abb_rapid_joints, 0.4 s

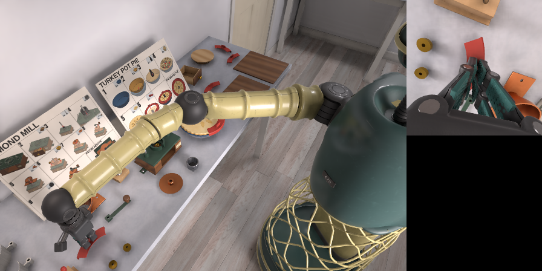R joints 97 16 78 48 -79 -87 -8, 1010 -120 919, 0 0 -100, 62 -78 1, 4. Torso joints 569. Base. Camera 783 335 1822, -23 -62 -75, -94 35 0
MoveAbsJ [96.7,16.1,78.2,47.5,-78.9,-86.9,-8.0], vmax, fine, tool0;
g_MoveTo 4.3;
Set_torso [569.1];
Set_base [0.0,0.0,0.0];

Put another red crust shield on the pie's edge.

MoveAbsJ [99.9,18.5,78.5,51.2,-77.6,-89.5,-7.1], vmax, fine, tool0;
g_MoveTo 0.0;
Set_torso [563.4];
Set_base [0.1,0.0,0.0];
